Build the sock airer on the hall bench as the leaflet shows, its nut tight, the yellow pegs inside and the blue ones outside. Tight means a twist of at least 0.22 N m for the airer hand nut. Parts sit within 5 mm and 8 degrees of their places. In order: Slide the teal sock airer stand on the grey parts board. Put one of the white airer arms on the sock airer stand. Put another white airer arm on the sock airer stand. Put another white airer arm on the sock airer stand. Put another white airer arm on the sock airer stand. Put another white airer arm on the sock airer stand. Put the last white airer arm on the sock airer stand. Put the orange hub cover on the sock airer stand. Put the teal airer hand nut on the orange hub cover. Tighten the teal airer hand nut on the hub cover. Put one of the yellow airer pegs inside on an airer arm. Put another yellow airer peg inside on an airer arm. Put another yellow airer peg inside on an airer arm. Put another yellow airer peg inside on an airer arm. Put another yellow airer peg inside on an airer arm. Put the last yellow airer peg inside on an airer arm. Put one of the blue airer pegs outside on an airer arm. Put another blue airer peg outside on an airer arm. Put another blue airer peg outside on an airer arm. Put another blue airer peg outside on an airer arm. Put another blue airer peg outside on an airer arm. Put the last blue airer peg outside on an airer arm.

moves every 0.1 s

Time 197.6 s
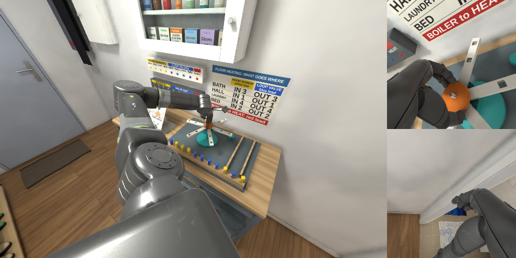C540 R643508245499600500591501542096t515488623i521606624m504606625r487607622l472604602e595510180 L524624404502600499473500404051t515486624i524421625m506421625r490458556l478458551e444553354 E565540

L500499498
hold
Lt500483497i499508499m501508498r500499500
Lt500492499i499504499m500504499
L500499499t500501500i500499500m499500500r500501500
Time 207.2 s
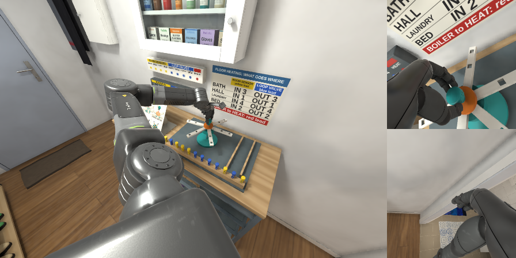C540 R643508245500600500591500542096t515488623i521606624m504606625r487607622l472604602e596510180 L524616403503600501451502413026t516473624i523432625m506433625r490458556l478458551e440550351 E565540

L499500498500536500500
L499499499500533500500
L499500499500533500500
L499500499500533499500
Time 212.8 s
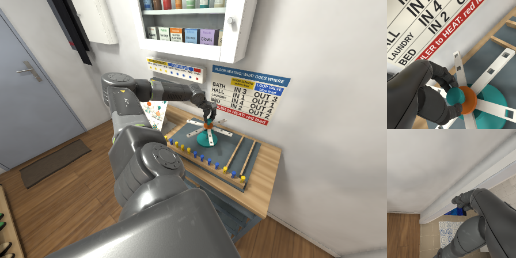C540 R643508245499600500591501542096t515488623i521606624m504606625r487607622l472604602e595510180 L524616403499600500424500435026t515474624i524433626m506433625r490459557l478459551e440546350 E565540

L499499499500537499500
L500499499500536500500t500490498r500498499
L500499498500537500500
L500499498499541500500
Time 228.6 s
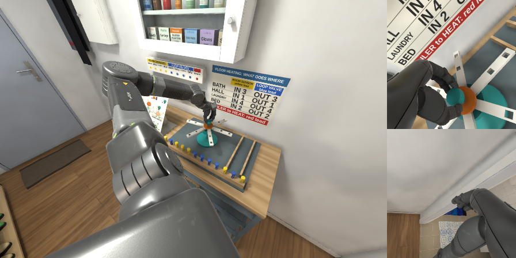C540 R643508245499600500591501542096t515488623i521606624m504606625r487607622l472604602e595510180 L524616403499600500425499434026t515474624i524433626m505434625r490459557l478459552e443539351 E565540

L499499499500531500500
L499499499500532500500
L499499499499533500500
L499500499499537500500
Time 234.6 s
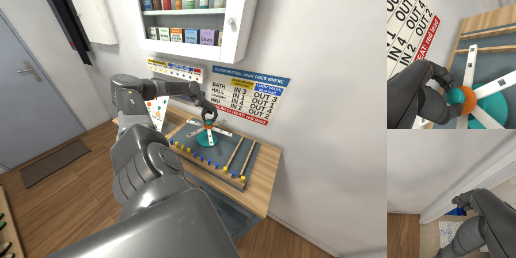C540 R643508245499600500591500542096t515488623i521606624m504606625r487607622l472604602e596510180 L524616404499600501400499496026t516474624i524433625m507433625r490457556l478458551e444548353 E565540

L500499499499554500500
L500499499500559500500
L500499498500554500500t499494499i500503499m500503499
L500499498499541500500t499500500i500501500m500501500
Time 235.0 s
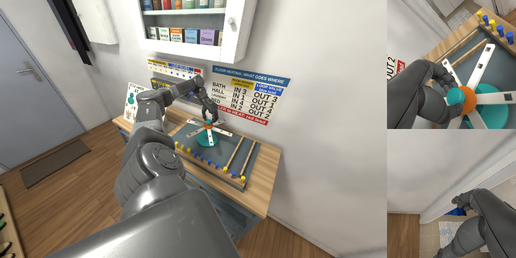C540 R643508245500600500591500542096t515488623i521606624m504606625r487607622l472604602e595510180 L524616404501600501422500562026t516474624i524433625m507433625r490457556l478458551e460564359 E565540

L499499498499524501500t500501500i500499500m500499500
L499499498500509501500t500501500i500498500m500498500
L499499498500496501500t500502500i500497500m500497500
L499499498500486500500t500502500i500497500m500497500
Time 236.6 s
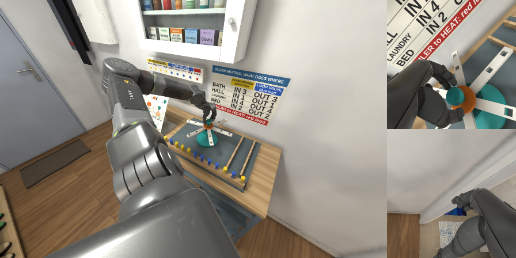C540 R643508245499600500591500542096t515488623i521606624m504606625r487607622l472604602e596510180 L524617403499600500430499429042t515482624i524425625m507425625r490460566l479460559e444537351 E565540

L500499499500468500500e497520503
L500499499500460500500
L500499500501449500500
L500498500501440500500
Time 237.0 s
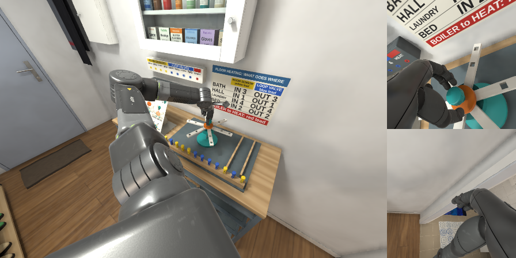C540 R643508245500600500591500542096t515488623i521606624m504606625r487607622l472604602e596509180 L524617404500600500479500402042t515482624i524425625m507425625r490460566l478461560e445545353 E565540

L501498500501436500500
L500499499500435501500e546564516
L500499498500436501500t500499500i500501500m500501500
L501499497500447501500t500495500i500505500m500505500
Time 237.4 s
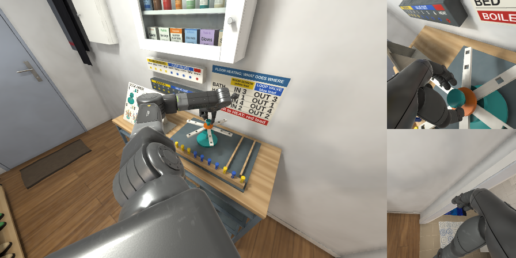C540 R643508245499600500591500542096t515488623i521606624m504606625r487607622l472604602e595510180 L524616404501600501558500419041t515481624i524425625m507425625r490460566l478461560e460567359 E565540

L500500497499462501500
L499499497499479501500t500495500i500505500m500505500
Lt500496500i500505500m500505500
Lt500496500i500505500m500505500
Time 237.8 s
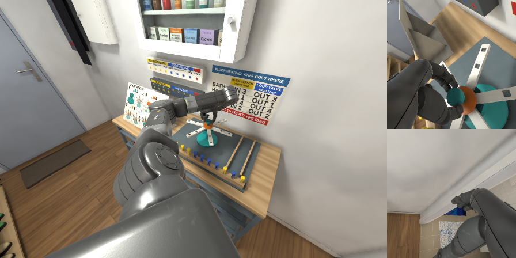C540 R643508245499600500591501542096t515488623i521606624m504606625r487607622l472604602e595510180 L524616404500600500577500437029t515476625i524432626m507432626r490460566l478461560e469574359 E565540

L499499499t500496500i500505500m500505500
Lt500499500i500501500m500501500
L500499499500502500500t500491498i499504499m500504498r500500499l500500499
L500500498500509500500t501479494i498509497m499509496r500500497l501500498
L499500498500522500500t503469488i498515495m499514493l501500497
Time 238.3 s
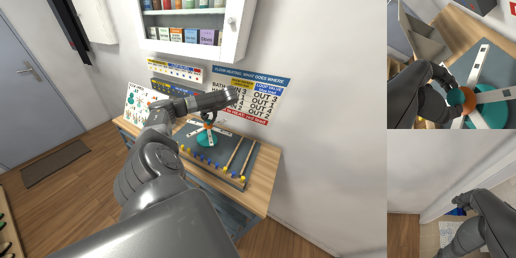C540 R643508245499600500591501542096t515488623i521606624m504606625r487607622l472604602e595510180 L524616404500600500575500434026t515475624i524434625m506434625r490460565l478461559e469573359 E565540

L499499499500540500500t503467487i498516494m499516493r500500497l501499497
L499499499500554500500t503467487i498517494m500517493r500500497
L499499499500563500500r500500497l501499498
L499499498500565500500i498516495m500516494r500500497l500500498
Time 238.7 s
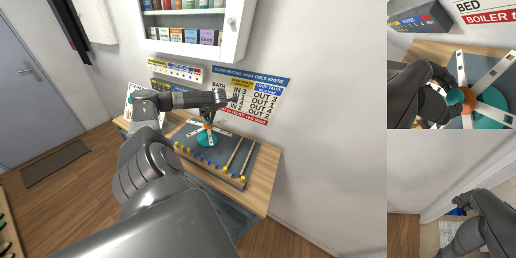C540 R643508245499600500591501542096t515488623i521606624m504606625r487607622l472604602e595510181 L524617404500600500521500402024t516474624i524435625m507434625r490460561l479460556e453560358 E565540

L499499498500563500500l500500498e464445482
L499500498499559499500r500499497l500500498
L499500498499550499500e488464488
L499499498500540499500m499517493r500499498l500499498
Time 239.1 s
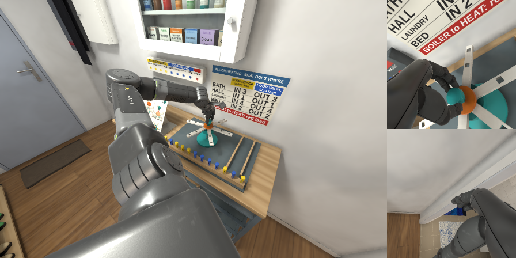C540 R643508245499600500591500542096t515488623i521606624m504606625r487607622l472604602e596510180 L524617404500600499447499415024t516473624i525434625m507434625r490460558l479460553e443542352 E565540

L500499498501533500500e501484497
L500499499500531499500
L499499499500531499500r500499499l500499499
L499499499500532500500
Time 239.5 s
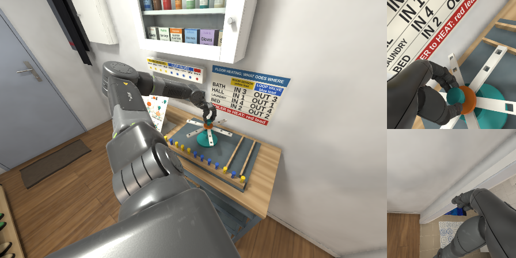C540 R643508245499600500591501542096t515488623i521606624m504606625r487607622l472604602e595510180 L524617404500600500417500444024t516473624i525434625m507434625r490459557l478459552e443539351 E565540

L499499499500532500500
L500499499500533500500i496517494r499498499
L500499499500539500500
L500499498500546500500
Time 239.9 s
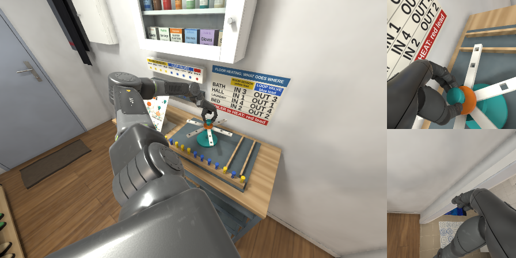C540 R643508245499600500591501542096t515488623i521606624m504606625r487607622l472604602e595510180 L524617404500600500401499485024t516473624i524434625m507433625r490457556l478458551e444548353 E565540

L500499499500553500500
L500499499501558500500
L499499499501557499500t501480494i498511497m499511496
L499499498500544500500t500496499i500502499m500502499
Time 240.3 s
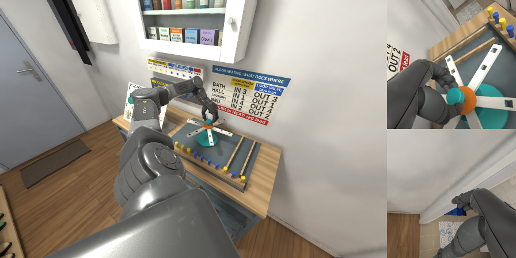C540 R643508245500600500591500542096t515488623i521606624m504606625r487607622l472604602e596510180 L524617404501600500416500554024t516473624i524434625m506434626r490457556l478458551e459563359 E565540

L500499498500527501500t500501500i500499500m500499500
Lt499501500i500498500m501498500
L499499498500499501500t499501500i500498500m500497500
L498499499500488500500t499501500i500497500m500497500
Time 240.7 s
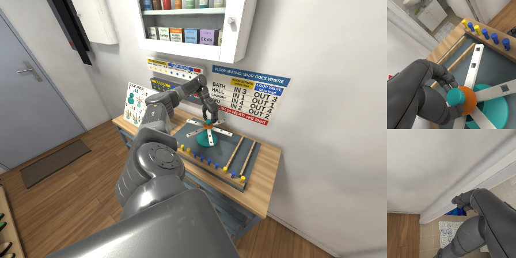C540 R643508245499600500591501542096t515488623i521606624m504606625r487607622l472604602e595510180 L524617403500600500430500571029t517476624i524432625m507432626r490457556l478458551e467567360 E565540

L498499499500476500500t499507500i500493500m500493500r500502502l500501502
L499499499501459500500t499508500r500501504l501502503
L500498499501446500500t499505500r500502507l501502505
L499497498500442500500l501501503
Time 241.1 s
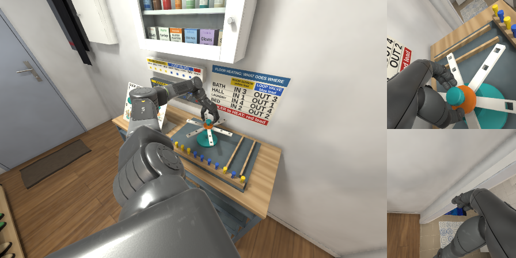C540 R643508245499600500591501542096t515488623i521606624m504606625r487607622l472604602e595510180 L524617404499600500405499532043t515483624i524425625m507425626r490459560l478460554e452558357 E565540

L499497498500444499500t500499500r500500504e466456483
L500498498500453499500r500500502l500500502
L501498499501461499500r500500502
L500499499501467500500r500500502
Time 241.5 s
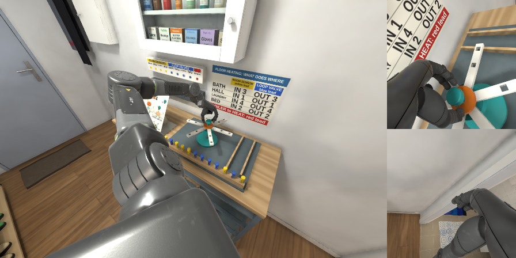C540 R643508245499600500591500542096t515488623i521606624m504606625r487607622l472604602e596510180 L524617404499600500405499469042t515482624i524425625m507425626r490459564l478461557e443544352 E565540

L500499499501468500500r500500502l501500502
L500498498500469499500
L501498497500469499500r500501501
L501498498500469499500l500500501e501501501
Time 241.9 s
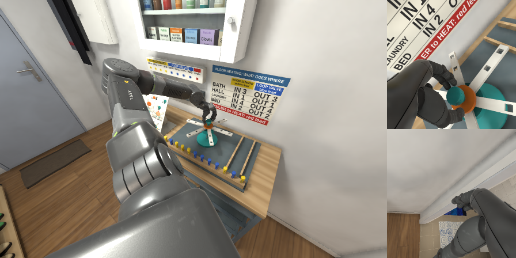C540 R643508245499600500591500542096t515488623i521606624m504606625r487607622l472604602e595510180 L524617403500600500425499434042t515482624i524425625m507425626r490459566l479461559e444536351 E565540

L501499499500469500500e497518503
L500499500500462500500e499529506
L500499500500451500500
L500498500501442500500
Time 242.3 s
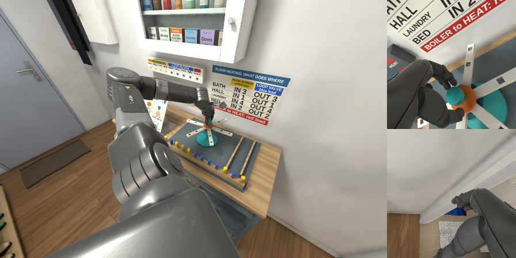C540 R643508245499600500591500542096t515488623i521606624m504606625r487607622l472604602e596510180 L524617404500600499466499406042t515482624i524425625m507425626r490460566l478461560e445545353 E565540

L501498500501437500500
L500498499500435501500
L500499498500435501500e554560513
L500500497499444501500t500495500i500505500m500506500
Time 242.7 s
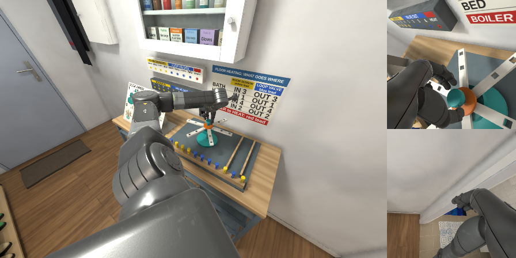C540 R643508245499600500591500542096t515488623i521606624m504606625r487607622l472604602e595510180 L524616404501600500547500412042t515482624i524425625m507425626r490460566l478461560e459566359 E565540

L500499497499460501500
L499500497499476501500t500495500i500505500m500506500
L498499498500489501500t500496500i500505500m500506500
Lt500496500i500505500m500506500
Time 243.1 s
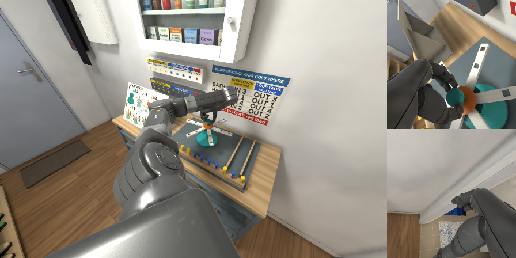C540 R643508245499600500591501542096t515488623i521606624m504606625r487607622l472604602e595510180 L524617404501600500577500436031t515477624i524431625m507432626r490460566l478461560e469574359 E565540

Lt500496500i500505500m500506500
L500499498t500501500i500505500m500501499
Lt500492498i499503499m499505498
Lt501479494i498508497m499510495r500500497l500500498
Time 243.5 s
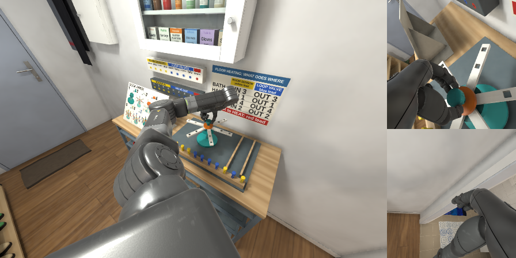C540 R643508245499600500591501542096t515488623i521606624m504606625r487607622l472604602e595510180 L524617404500600500577500437027t515476624i524434626m506434626r490460566l478461560e470574359 E565540

L500499498500504500500t503468488i497514495m499516493l501500497
L500498498500512500500t503466487i498516494m499517492r500500497
L499498499500527500500m499518493r500500497l501499497
L499498499500545500500t502468488i498517495r500500497
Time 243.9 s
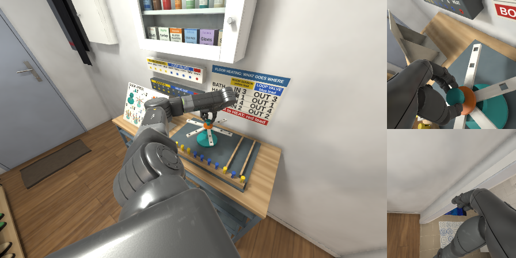C540 R643508245499600500591501542096t515488623i521606624m504606625r487607622l472604602e595510180 L524617404500600500561500421024t516474624i524435625m505435625r490460562l479460556e466572359 E565540

L499498499500558500500l500500498
L499499498500564500500i498515495r500500497l500500498
L499499498500564500500
L499499498499562500500m501516493r500499497l500499498e467449482
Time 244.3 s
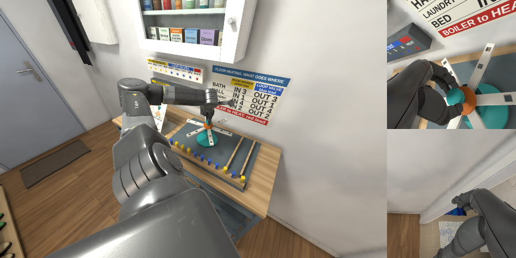C540 R643508245499600500591500542096t515488623i521606624m504606625r487607622l472604602e596510180 L524617404499600500483500401024t516474624i525435625m505435626r490460559l479460553e448552356 E565540

L499499498499556499500e480459485
L499499498500546499500e490467489
L499499497500537499500r500499498l500499498
L499499498500532499500
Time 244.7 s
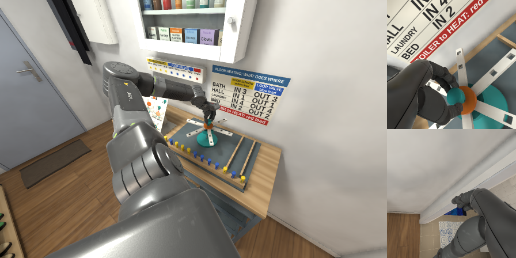C540 R643508245499600500591501542096t515488623i521606624m504606625r487607622l472604602e595510180 L524617403499600500431499427024t516473624i525435625m507434626r490459557l478459552e443539351 E565540

L499499498500531499500
L499499498500530500500r500498499
L499499499500531500500
L499499499499532500500
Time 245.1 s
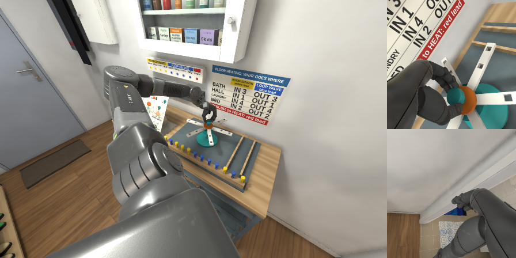C540 R643508245499600500591501542096t515488623i521606624m504606625r487607622l472604602e595510180 L524617404499600500408500460024t516473624i525435625m507434626r490457556l478458551e442542351 E565540

L499499498499534500500
L499499498500539500500
L499499498500546500500
L499499499500553500500
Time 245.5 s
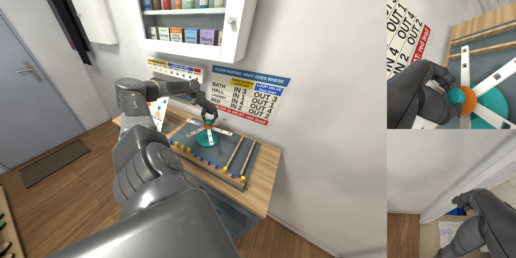C540 R643508245499600500591501542096t515488623i521606624m504606625r487607622l472604602e595510180 L524617404500600501401500513024t516473624i525435625m507434626r490457556l478458551e446551355 E565540

L499499499499559500500
L499499498499555500500t500483496i498508498m499509497
L499499498499541500500t499500500i500501500m500501500
L499499498500523501500t500501500i500499500m500499500
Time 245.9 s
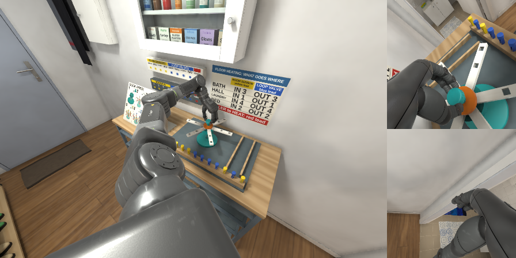C540 R643508245499600500591501542096t515488623i521606624m504606625r487607622l472604602e595510180 L524617404501600500428501569026t517475625i525434625m506434626r490457556l478458551e464566360 E565540

L499499498500509501500t499501500i500498500m501498500
L498499498500497501500t499501500i500498500m500498500
L499499498500487500500t499502500i500498500m500497500
L499499499500472500500t499508499i500492500m500491499r500502504l500501503
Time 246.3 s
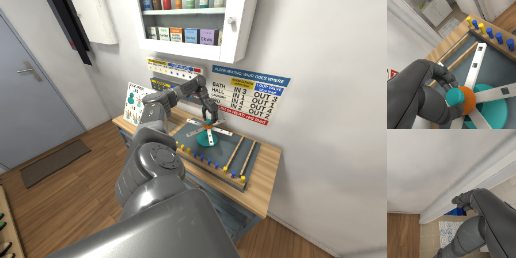C540 R643508245499600500591501542096t515488623i521606624m504606625r487607622l472604602e595510180 L524617403500600500424500564031t516477625i525431625m507430626r490457556l478458551e465567360 E565540

L499499499501455500500t499506500i499493500m500491499
L499498499500444500500i499495500m500495499r500502507l501502506
L500497497500442500500l501501503
L501497497500446499500m500501500r500501504e470457484
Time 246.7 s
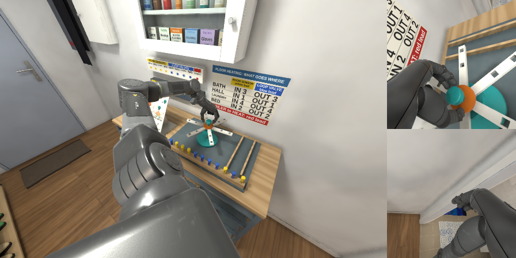C540 R643508245499600500591500542096t515488623i521606624m504606625r487607622l472604602e596510180 L524617404498600499400498501043t515482625i524425625m507424625r490460563l479460556e448552355 E565540

L501498498501455499500m500501500r500500502l500500502
L500498499501462499500r500500502
L500499499501467499500r500500502
L500498499500469499500l500500502
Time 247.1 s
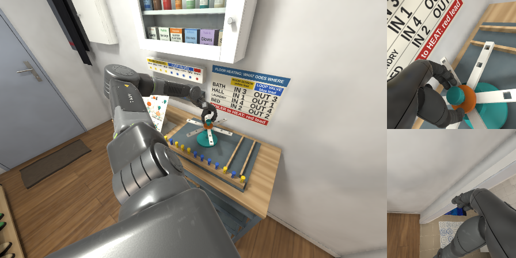C540 R643508245499600500591501542096t515488623i521606624m504606625r487607622l472604602e595510180 L523617404499600500412499452043t515482625i524425625m507424625r490460565l478460558e443541351 E565540

L501498498500469499500e505481498
L501498498500470500500e504492500
L501498498500469500500e499506501
L500498499500468500500e496520503
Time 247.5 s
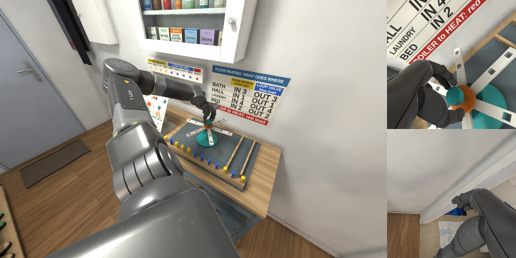C540 R643508245499600500591501542096t515488623i521606624m504606625r487607622l472604602e595510180 L524617403499600499438499422043t515482625i524425625m507424625r490460566l478461559e444537351 E565540

L500499500501459500500
L501499500501449500500
L501499500501441500500
L501498500501437500500
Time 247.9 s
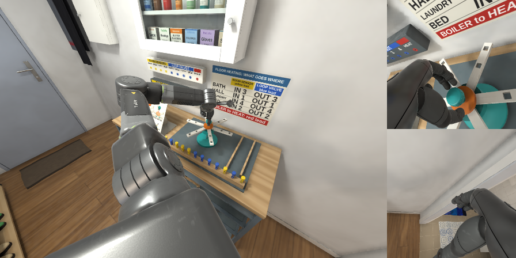C540 R643508245500600500591500542096t515488623i521606624m504606625r487607622l472604602e596510180 L524617404501600500500500400043t515482625i524425625m507424625r490460566l478460559e448550355 E565540

L500498499500436501500e545566515
L500499498500436501500t500498500i500501500m500501500
L500499497499447501500t500495500i500505500m500505500
L500500497499461501500t500495500e537525503
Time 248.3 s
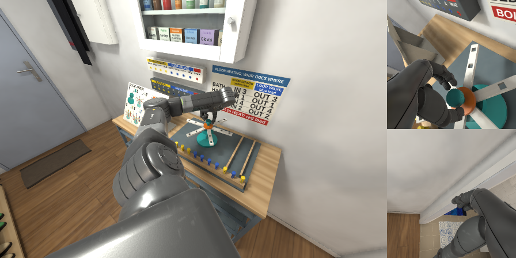C540 R643508245499600500591501542096t515488623i521606624m504606625r487607622l472604602e595510180 L524617404501600500569499427038t515480625i524427625m507427625r490460566l478460559e465572359 E565540

L499500497500479501500t500495500i500505500m500505500
L498499497500491501500t500495500i500505500m500505500
Lt500495500i500505500m500505500
Lt500495500i500505500m500505500
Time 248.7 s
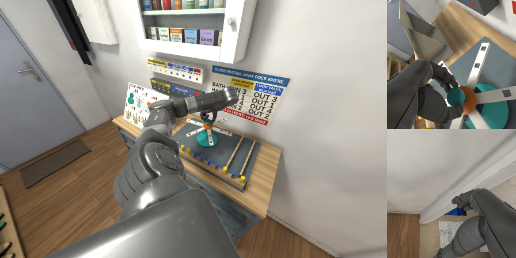C540 R643508245499600500591500542096t515488623i521606624m504606625r487607622l472604602e595510180 L524617404500600500577500437028t516476625i524433626m507433625r490460566l478460559e470574359 E565540

L500499499t499500500i499501500m500505500
L500499499500501500500t500489497i499506498m499504498
L500499499500505500500t502475492i498512496m499510495r500500498l501500498
L500499498500511500500t503467488i498516495m499513494r500500497
L499499498500518500500t502473490i498513496m500512495l501499497
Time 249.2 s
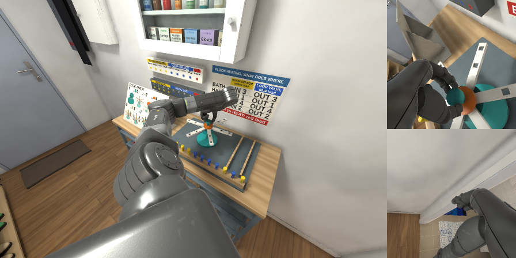C540 R643508245499600500591501542096t515488623i521606624m504606625r487607622l472604602e595510180 L524617404500600500573500432025t516474624i524434625m506434625r490460564l479460558e468573359 E565540

L499499499500525500500t502470489i498515495m500513495r500500497
L499499499500531500500t502468487i497517494m500515494r500500497l500500498
L499499499500534500500t502464485i497519494m500516493l500500498
L500499499500536499500r500500497l500500498
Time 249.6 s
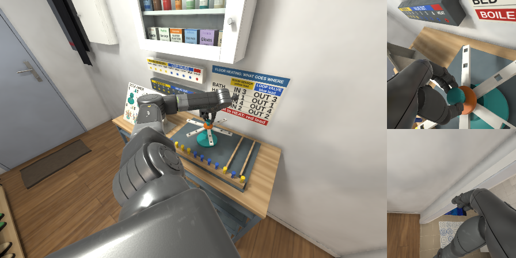C540 R643508245499600500591501542096t515488623i521606624m504606625r487607622l472604602e595510180 L524617404499600500543500410024t518473624i524434625m506435625r491460561l479460555e459566359 E565540

L500499499500536499500t500464485l500499498
L500499499500537500500r500499497l500499498
L500499499500535500500
L501499499500526500500t497465485l500499498
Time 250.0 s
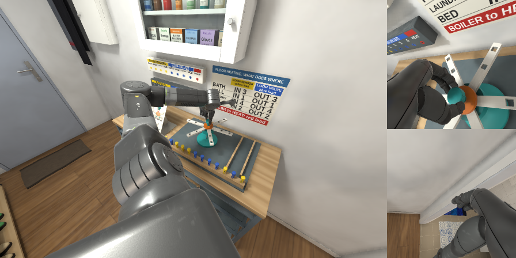C540 R643508246499600500591500542096t515488623i521606624m504606625r487607622l472604602e596510181 L524617404499600500498500400024t521473624i523433626m506435625r491459558l479459553e449553356 E565540

L501499499500518499500t495465485r499499499
L501499499500498500500
Lt493465485r499499499l500500499
hold
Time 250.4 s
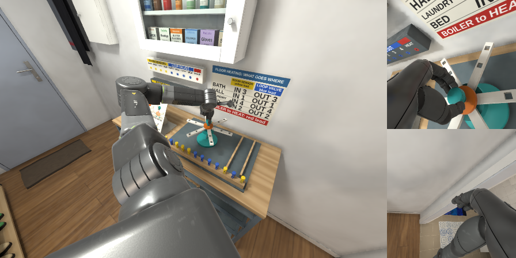C540 R643508245499600500591500542096t515488623i521606624m504606625r487607622l472604602e596510180 L524617404499600500492500400024t520473624i523434626m506435625r490458557l478458551e448551355 E565540

L500499499
Lt494465485r500498499
L500499499500501500500
L500498499500506500500
L500498499500512500500t493465485
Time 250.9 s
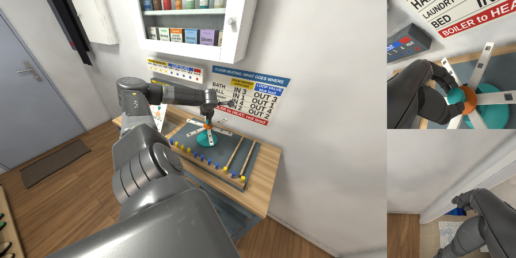C540 R643508245499600500591500542096t515488623i521606624m504606625r487607622l472604602e596510180 L524617404499600500491500400024t520473624i523434626m506435625r490457556l478458551e448551355 E565540

L500498499500517500500
L500498499500518500500
L500498499500515500500t491465485
L500498499500511500500
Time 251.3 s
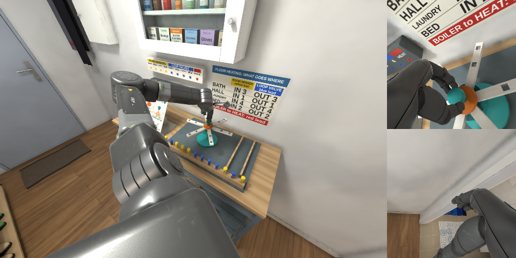C540 R643508245499600500591500542096t515488623i521606624m504606625r487607622l472604602e596510180 L524617404499600501471500404024t520473624i523433626m506435625r490457556l478458551e445546353 E565540

L500498499500507500500
hold
Lt489465485i499519493m500515494
hold
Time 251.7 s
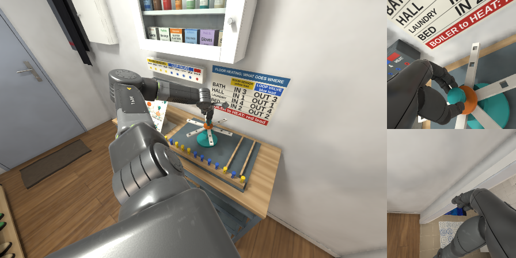C540 R643508245499600500591500542096t515488623i521606624m504606625r487607622l472604602e596510180 L524617404499600501466500406024t520473624i523433626m506435625r490457556l478458551e445544353 E565540

hold
hold
hold
L500499498t489465484i497517494
hold
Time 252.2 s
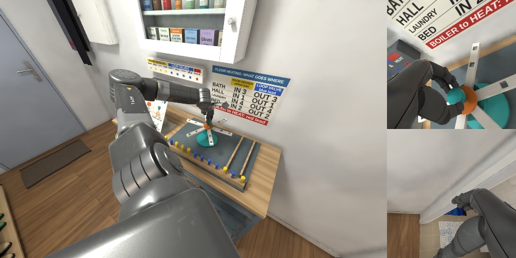C540 R643508245499600500591501542096t515488623i521606624m504606625r487607622l472604602e596510180 L524617404499600501466500406024t518473624i525434625m506435625r490457556l478458551e445545353 E565540

hold
L500500499t493471489i497514496m500512495
Lt496489497i499505499m500505498
Lt501500500i500499500m500499500
